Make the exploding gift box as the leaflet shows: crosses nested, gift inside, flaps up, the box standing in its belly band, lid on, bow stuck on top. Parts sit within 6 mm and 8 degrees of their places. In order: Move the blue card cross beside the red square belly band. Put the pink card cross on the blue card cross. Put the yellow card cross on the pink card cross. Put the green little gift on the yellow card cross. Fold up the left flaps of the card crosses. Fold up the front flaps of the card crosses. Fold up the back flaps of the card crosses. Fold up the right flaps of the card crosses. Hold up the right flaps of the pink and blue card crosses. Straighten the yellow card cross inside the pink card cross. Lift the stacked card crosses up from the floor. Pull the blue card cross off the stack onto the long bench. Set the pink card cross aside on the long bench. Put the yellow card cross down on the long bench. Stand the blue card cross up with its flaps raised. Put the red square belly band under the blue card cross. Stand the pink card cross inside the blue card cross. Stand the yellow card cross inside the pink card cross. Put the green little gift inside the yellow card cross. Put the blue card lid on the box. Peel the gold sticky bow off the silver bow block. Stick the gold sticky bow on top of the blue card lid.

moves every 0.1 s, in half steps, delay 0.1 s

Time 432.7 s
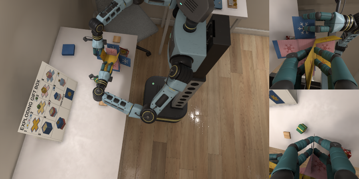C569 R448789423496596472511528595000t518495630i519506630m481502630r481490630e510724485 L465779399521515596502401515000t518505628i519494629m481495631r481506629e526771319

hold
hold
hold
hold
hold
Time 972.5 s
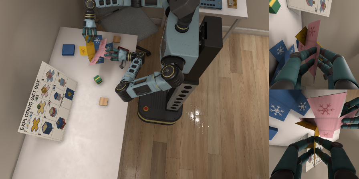C569 R432780444492571430574457448000t519496629i519507629m481507631r481496631e511748500 L460789424402506518493400494000t518512630i519501628m481496630r481506629e493760346

R507504505490506501500
R507502505490506501500
R507504505492506501500 Lt500480490r500465471
R507502505490506503500e512506515
R507502505490506503500
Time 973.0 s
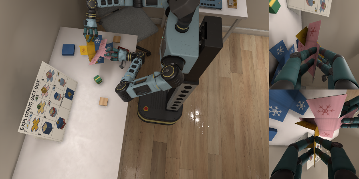C569 R433781445489567427572455448000t519496629i519507629m481507631r481496631e513751502 L460789424402506518493400494000t518512630i519501629m481496630r481506629e493760346

R507502507490506503500
R507504507490506503500t500518490i500472481m500467475
R507504505490506501500
R507504505490506501500
R507504505490506501500 Lt501480489r500466473
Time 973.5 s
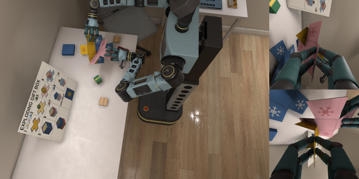C569 R433782447486563423571453448000t519496629i519506629m481507631r481496631e516753505 L460789424402506518493400494000t518512630i519501629m481496630r481506629e493760346

R507502505490506503500
R509502505490506503500
R507502505490508503500
R507502505490508503500
R507504505490508501500
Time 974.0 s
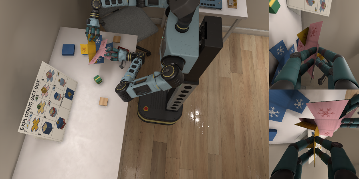C569 R434783448482558421570451448000t519496629i519506629m481507631r481496631e519755507 L460789424402506518493400495000t518513630i519501629m481495630r481506629e493760346

R506504503490506501500
R506504503490506501500
R506504503490506503500
R506504503490506503500 Lt500479489m500535472r500467474
R506504503490508503500
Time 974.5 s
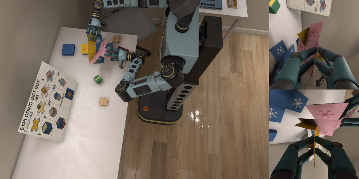C569 R435784449479554418569449449000t519496629i519506629m481507631r481496631e522757508 L460789424402506518493400495000t518513630i519502629m481495630r481505629e493760346

R507502505490508503500t500517490m500466474r500534473
R507504505490508503500
R506504503490506503500 Lr500468476
R506504503490506503500
R506506503490506503500
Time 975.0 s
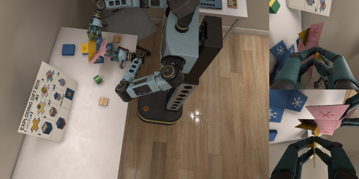C569 R436785450475549416568447449000t519496629i519506629m481507631r481496631e525760509 L460789424402506518493400495000t518513630i519502628m481495630r481505628e493760346

R508506503490508503500
R508506503488508504500
R508504503488508504500
R507504505490506503500 Lt501478488m500537471r500470477
R507504505490506503500
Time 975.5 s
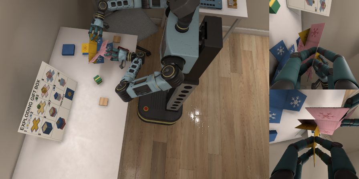C569 R437786450472543415567445450000t519496629i519506628m481507631r481496631e529762510 L460789424402506518493400495000t518513630i519502629m481494630r481504628e493760346

R505504503490506503500
R506504503488508504500 Lr499471479
R506504503488508504500
R506506503490508503500t500517491i500473482m500466473r500534472
R506504503490508503500
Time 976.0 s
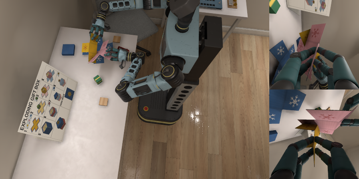C569 R438787451468538413566443451000t519496629i519506628m481507631r481496631e531764510 L460789424402506518493400495000t518513630i519502629m481494630r481504628e493760346

R506504501490506503500
R508504501488506504500
R508504501488506504500 Li499526478m499537470r499472480
R508506501488508504500
R508506503490508503500
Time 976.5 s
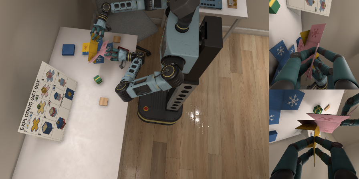C569 R439788452465533412566442452000t519496629i519506628m481507631r481496631e534766510 L460789424402506518493400495000t518513630i519502629m481494630r481504628e493760346

R508506503490508503500
R506504503490508503500 Li499526478m499538470r499472481
R506504501488508504500
R506506501488506504500 Li499526478m499538470r499473482
R508506499488506504500
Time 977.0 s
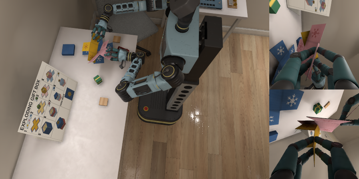C569 R440789453461527412565440453000t519496629i519506628m481507631r481496631e537769510 L460789424402506518493400495000t518513630i519502629m481493630r481504628e493760346

R508506499490506503500
R508506499490508503500
R508506501490508503500
R506506501489508506500 Lt502477487i499526478m499538469r499474483
R506506501489508506500
